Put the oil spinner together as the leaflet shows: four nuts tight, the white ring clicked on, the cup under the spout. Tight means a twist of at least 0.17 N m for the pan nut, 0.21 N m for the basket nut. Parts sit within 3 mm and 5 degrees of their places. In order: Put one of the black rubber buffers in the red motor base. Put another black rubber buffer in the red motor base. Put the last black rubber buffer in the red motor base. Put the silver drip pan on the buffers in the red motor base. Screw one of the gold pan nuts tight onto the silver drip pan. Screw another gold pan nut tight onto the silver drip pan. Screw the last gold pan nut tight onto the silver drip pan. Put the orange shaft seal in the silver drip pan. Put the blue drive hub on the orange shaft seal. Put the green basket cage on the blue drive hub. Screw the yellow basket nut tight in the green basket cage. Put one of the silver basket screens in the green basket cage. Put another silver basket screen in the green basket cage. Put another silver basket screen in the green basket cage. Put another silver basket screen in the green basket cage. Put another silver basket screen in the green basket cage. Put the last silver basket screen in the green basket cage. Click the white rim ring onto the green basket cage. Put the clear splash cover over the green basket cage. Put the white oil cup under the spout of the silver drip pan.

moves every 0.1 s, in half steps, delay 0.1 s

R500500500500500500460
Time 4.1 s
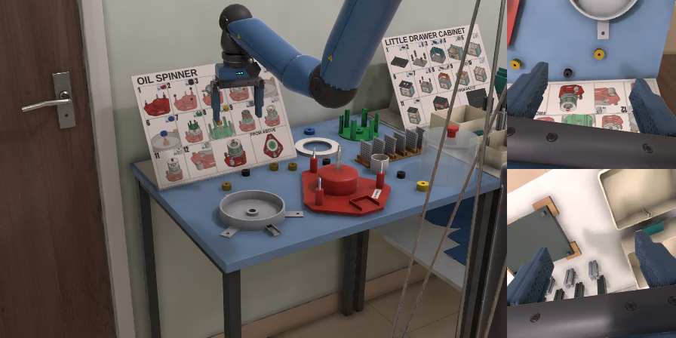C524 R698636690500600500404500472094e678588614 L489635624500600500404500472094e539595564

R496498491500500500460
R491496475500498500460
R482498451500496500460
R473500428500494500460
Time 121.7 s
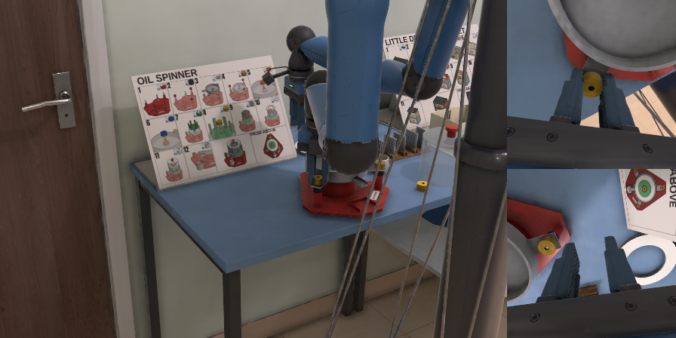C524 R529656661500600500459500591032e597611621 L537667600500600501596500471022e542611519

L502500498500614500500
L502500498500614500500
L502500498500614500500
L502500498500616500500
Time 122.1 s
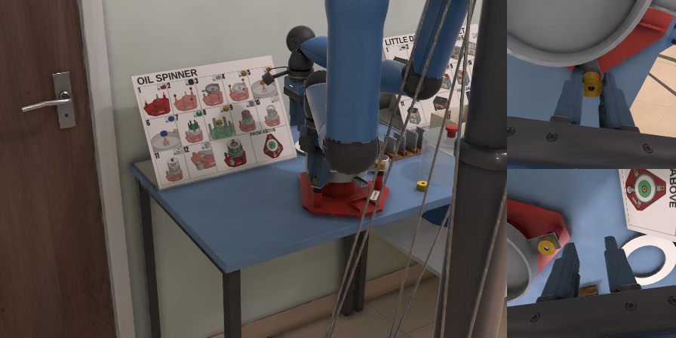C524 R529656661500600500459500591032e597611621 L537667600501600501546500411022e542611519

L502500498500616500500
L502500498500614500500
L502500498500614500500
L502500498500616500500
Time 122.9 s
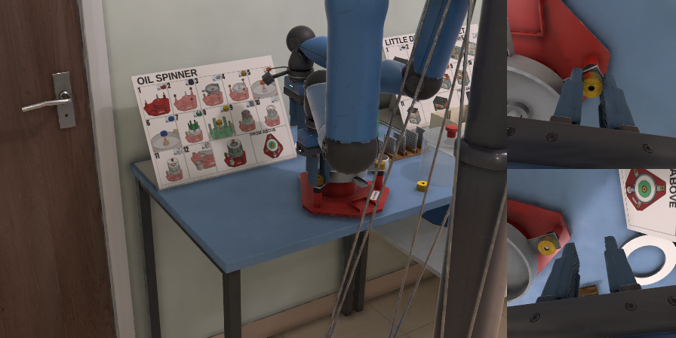C524 R529656661500600500459500591032e597611621 L537667599500600499405500470022e542612520

L500500498498614500500
L500500498500614500500
L502500498500616500500
L502500498500616500500
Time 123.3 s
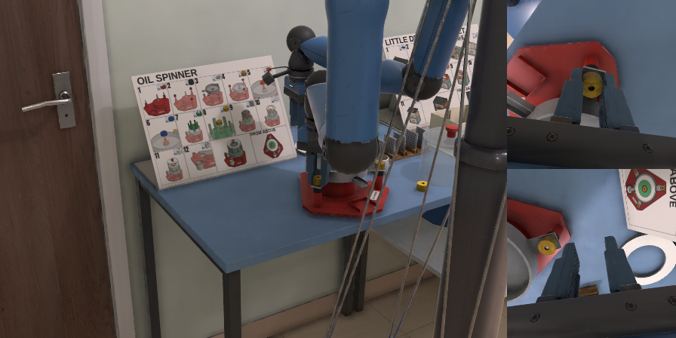C524 R529656661500600500459500591032e597611621 L537667599500600499416500554022e542612520

L502500500500614500500
L502500500500614500500
L502500500500616500500
L502500500500614500500
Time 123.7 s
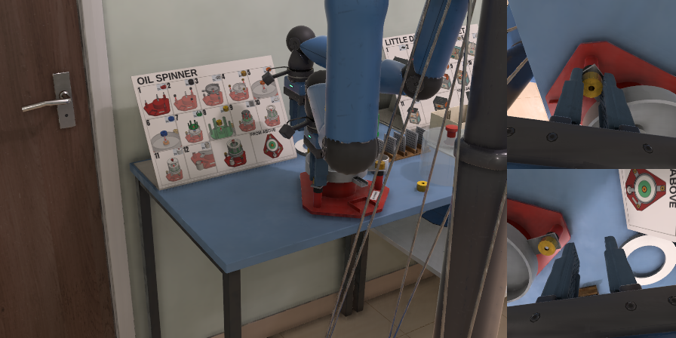C524 R529656661500600500459500591032e597611621 L537667600499600500487500599022e542612520

L502500500500614500500
L502500500500614500500
L502502500500616500500
L502502500500608500515
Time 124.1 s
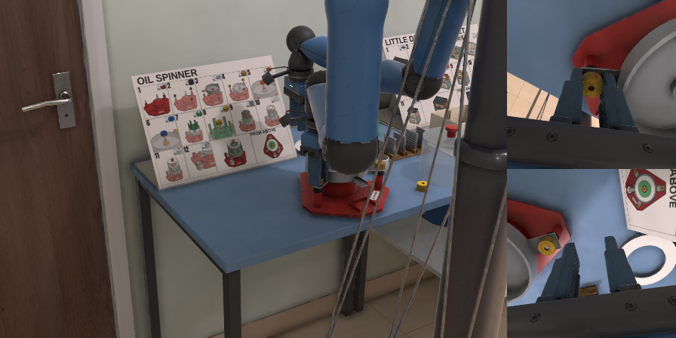C524 R529656661500600500459500591032e597611621 L537667600499600501568500574022e542611519

L502502498500566500507
L502502498500522500500
hold
hold
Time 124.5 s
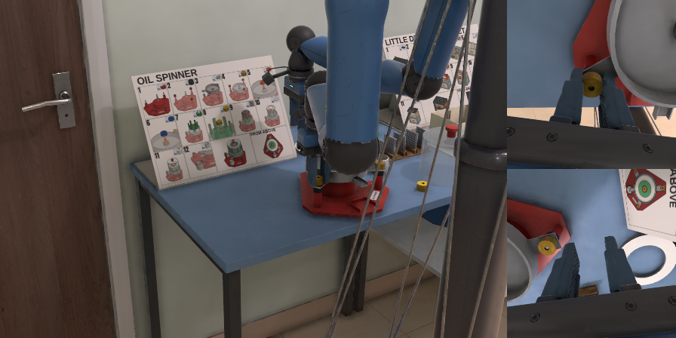C524 R529656661500600500459500591032e597611621 L537667600500600501595500531022e542611519

hold
hold
hold
L500498502500500500500
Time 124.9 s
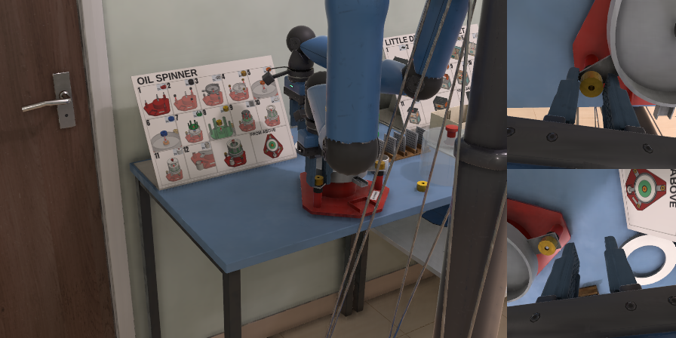C524 R529656661500600500459500591032e597611621 L537668599500600501595500531029e542611519

hold
hold
hold
L500500500500452500500
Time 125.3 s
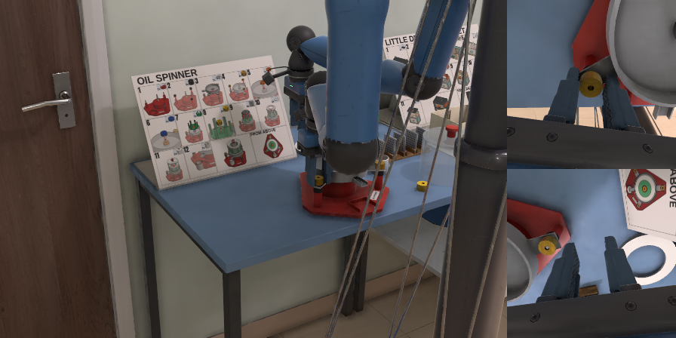C524 R529656661500600500459500591032e597611621 L537667600500600501595500530029e542611519

L500500498500404500500
L500500498500390500500
L500498500500388500500
L500498500500388500500
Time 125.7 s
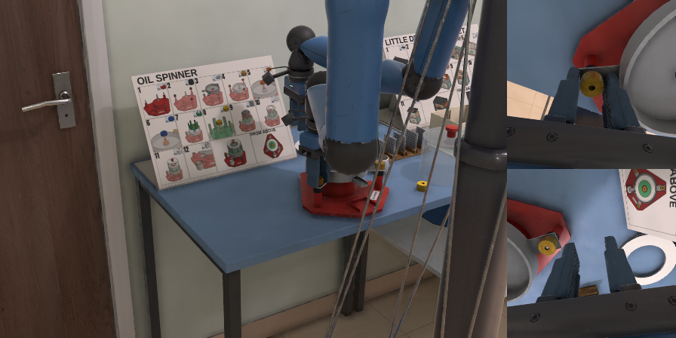C524 R529656660500600500459500591032e597611621 L537667599499600501564500577029e542611519

L500500500500388500500
L500500500500388500500
L500500500498386500500
L500500498498388500500
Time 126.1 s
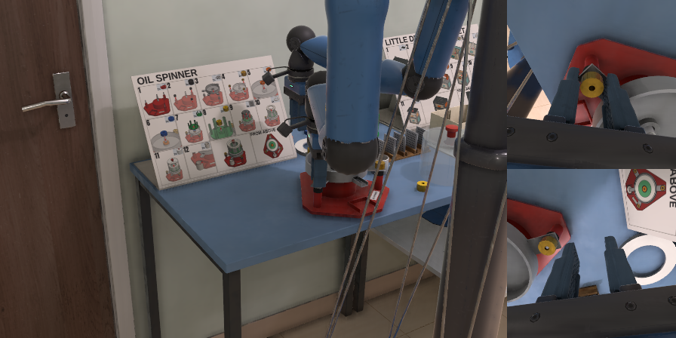C524 R529656661500600500459500591032e597611621 L537667599499600500484500599029e542611520

L500498498500388500500
L500498500500388500500
L500500500500386500500
L502500500500386500500
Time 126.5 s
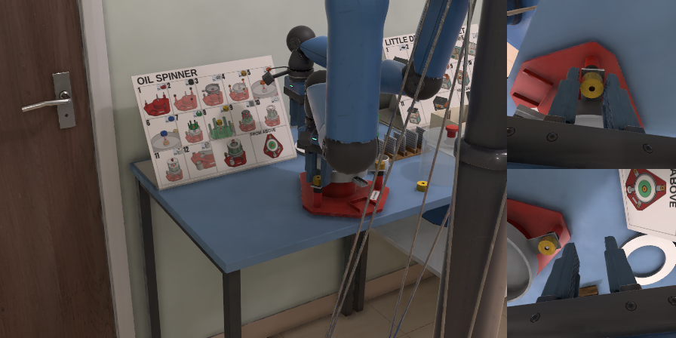C524 R529656661500600500459500591032e597611621 L537667599500600499415500553029e542612520

L502500500500388500500
L500500500500388500500
L500500500500388500500
L500498500500388500500
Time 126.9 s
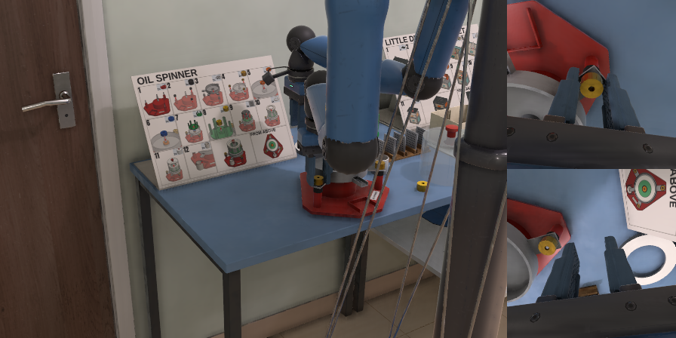C524 R529656661500600500459500591032e597611621 L537667599500600499405500470029e542612520

L500498500500388500500
L500500500500386500500
L502500500500386500500
L502500500500388500500
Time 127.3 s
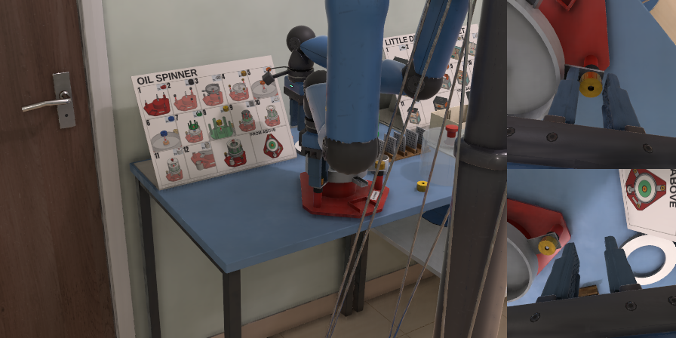C524 R529656661500600500459500591032e597611621 L537667599501600500461500408029e542612520

L500498500500388500500
L500498500500388500500
L500500500500396500471
L500500500500434500500
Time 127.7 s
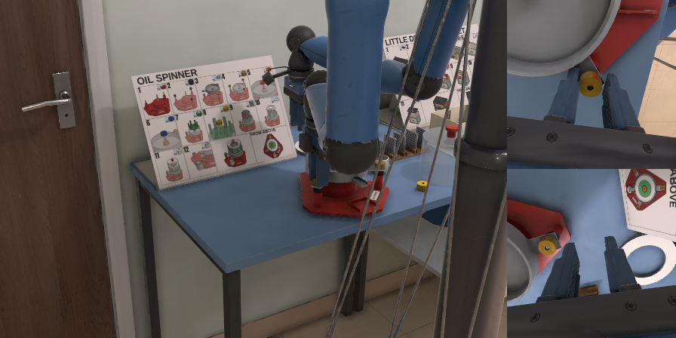C524 R529656661500600500459500591032e597611621 L537667599501600500543500410029e542611519

hold
hold
hold
hold
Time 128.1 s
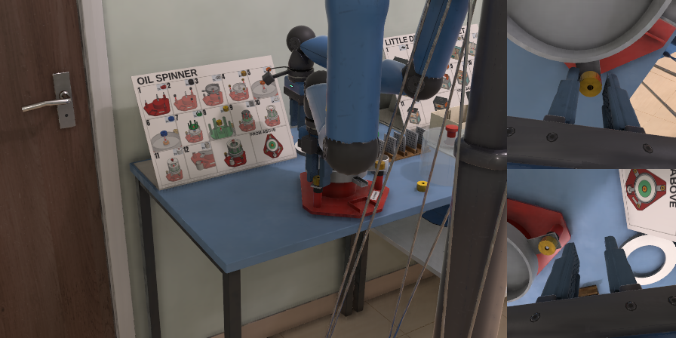C524 R529656661500600500459500591032e597611621 L537667599501600501567500426029e542611519

hold
hold
hold
hold
L502500498500548500500
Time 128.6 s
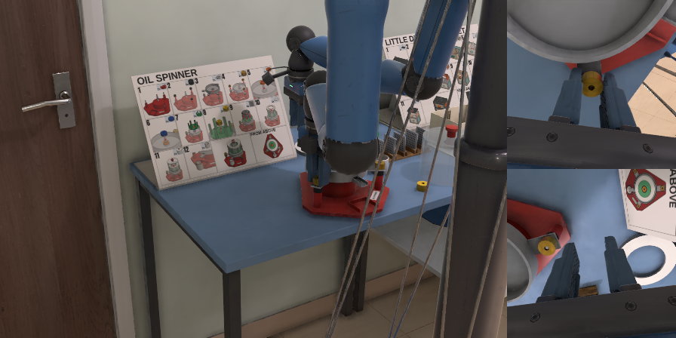C524 R529656661500600500459500591032e597611621 L537667600501600501567500426024e542611519

L502500498500594500500
L502500498500612500500
L502500498500614500500
L502500498498614500500
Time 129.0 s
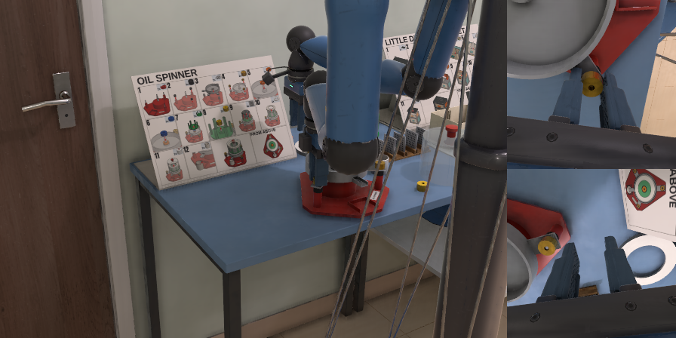C524 R529656661500600500459500591032e597611621 L537667600501600500518500402024e542611519

L502500498500614500500
L502500498500614500500
L502500498498614500500
L502500498498614500500
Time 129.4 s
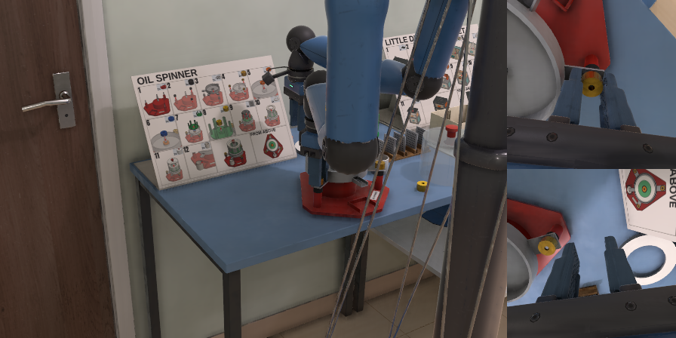C524 R529656661500600500459500591032e597611621 L537667600501600500437500422024e542612520

L502500498500614500500
L502500498500614500500
L502500498498614500500
L502500498498614500500
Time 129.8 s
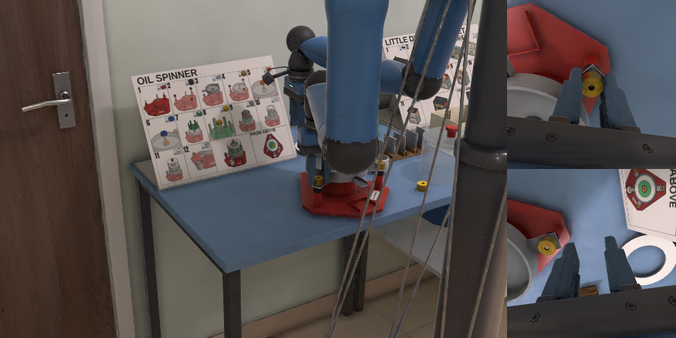C524 R529656661500600500459500591032e597611621 L537667600500600499400500497024e542612520

L502500498500614500500
L502500498500614500500
L500500498500614500500
L500500498500614500500
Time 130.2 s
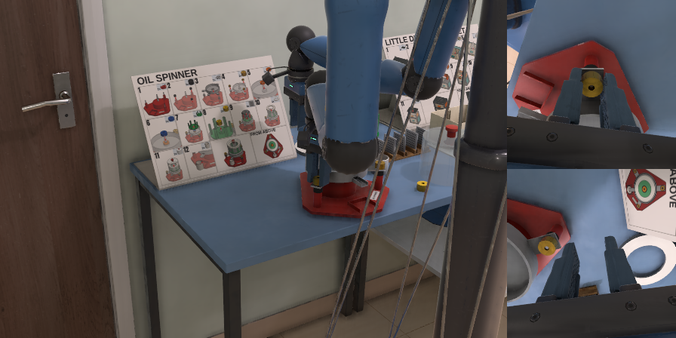C524 R529656661500600500459500591032e597611621 L537667600499600499432500573024e542612520

L500500498500614500500
L502500498500612500500
L502500498500612500500
L502500498500614500500
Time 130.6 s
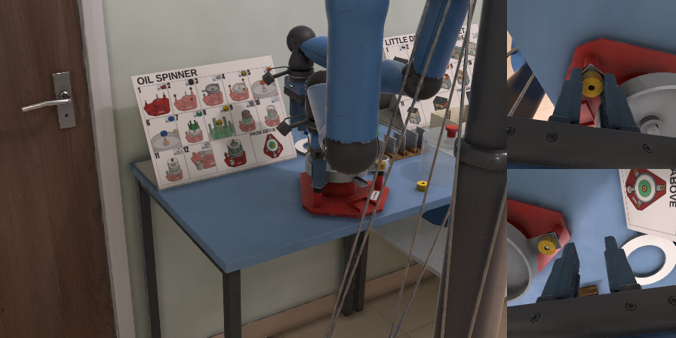C524 R529656661500600500459500591032e597611621 L537667600499600500510500599024e542611520

L502500498500614500500
L502500498500614500500
L502500498500606500514
L502500498500566500506
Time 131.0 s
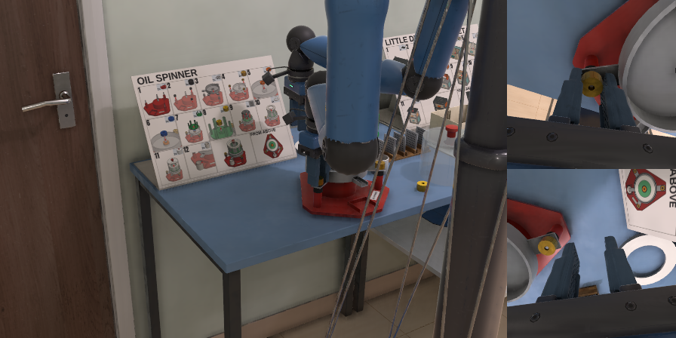C524 R529656661500600500459500591032e597611621 L537667600499600501582500557024e542611519

hold
hold
L500500500500500500500
hold
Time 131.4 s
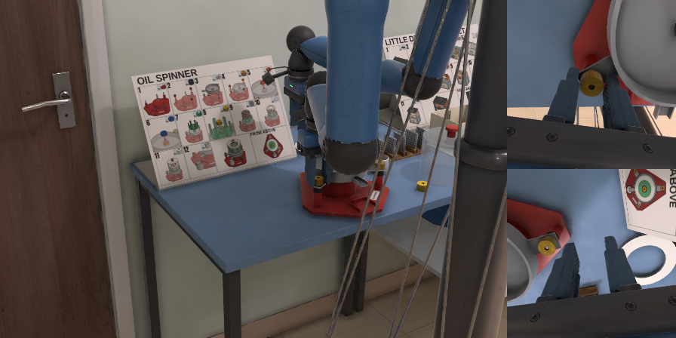C524 R529656661500600500459500591032e597611621 L537667599500600501595500531030e542611519

hold
hold
L500500500500452500500
L500500500500404500500
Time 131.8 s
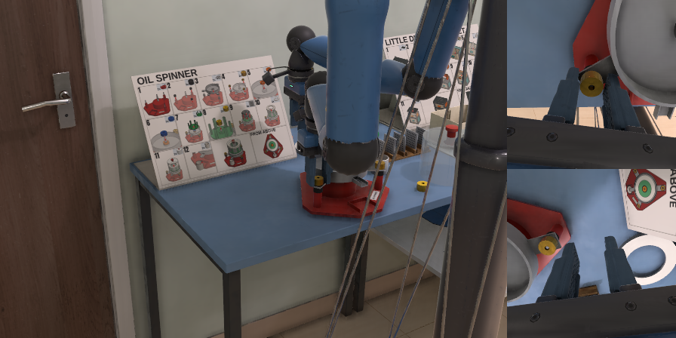C524 R529656661500600500459500591032e597611621 L537667599500600501595500531030e542611519

L500498500500388500500
L500498498500388500500
L500500498500388500500
L500500500500388500500
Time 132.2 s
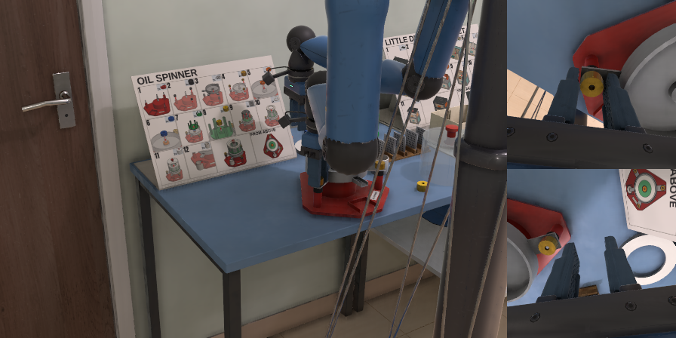C524 R529656660500600500459500591032e597611621 L537667599499600501546500589030e542611519

L500500500498388500500
L502500500498388500500
L502500500500388502500
L500498500500388502500
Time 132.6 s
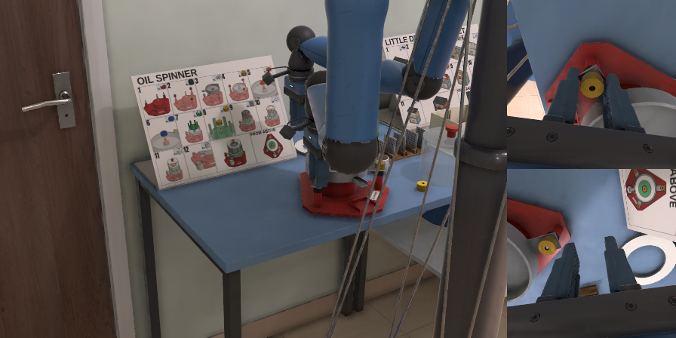C524 R529656661500600500459500591032e597611621 L537667599499600499463501593030e542612520

L500498500500386500500
L500500500500386500500
L500500500500388500500
L500498500500388500500
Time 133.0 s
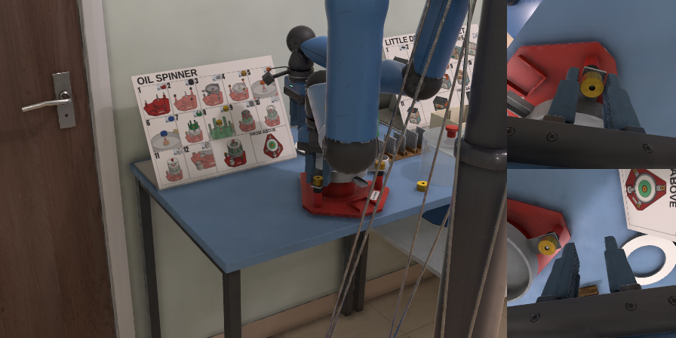C524 R529656661500600500459500591032e597611621 L537667599499600499406500533030e542612520

L500498500500388500500
L502500500500388500500
L502500500500388500500
L500500500500388500500
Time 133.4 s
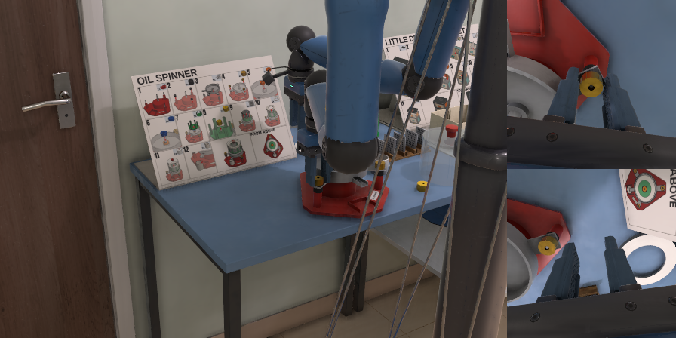C524 R529656661500600500459500591032e597611621 L537667599500600499413500450030e542612520

L500500500500388500500
L500500500500388500500
L500498500500386502500
L500498500500386502500
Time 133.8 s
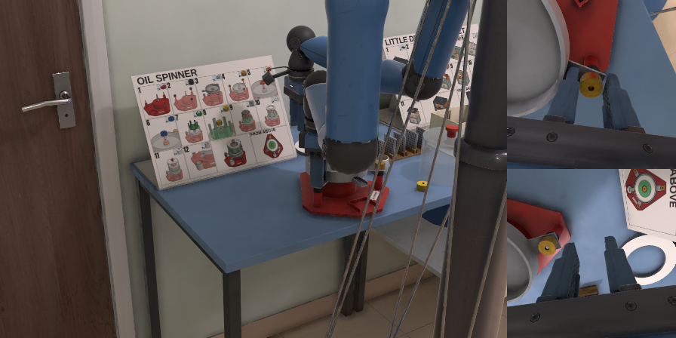C524 R529656661500600500459500591032e597611621 L537667599501600499480499402030e542612520

L500500500502388500500
L500500500502396500470
L500500500500434500500
hold
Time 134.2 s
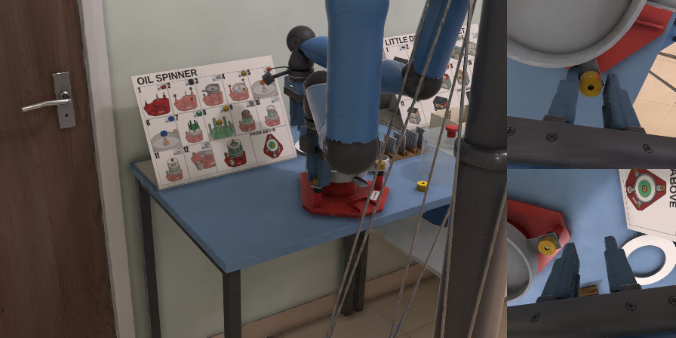C524 R529656661500600500459500591032e597611621 L537667599501600501560500420030e542611519

hold
hold
hold
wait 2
L502498498500548500500
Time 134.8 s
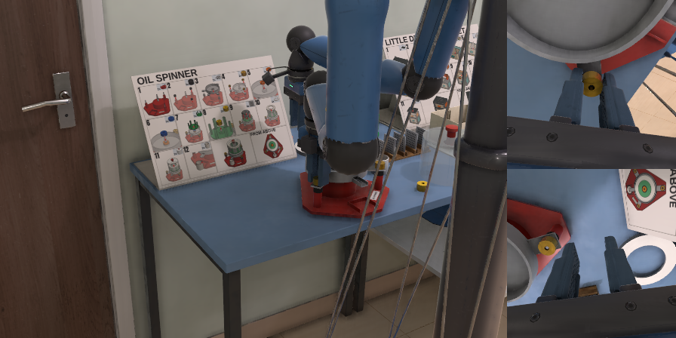C524 R529656661500600500459500591032e597611621 L537667600501600501567500426022e542611519

L502498498500594500500
L502500498500610500500
L502500498500614500500
L502500498500614500500
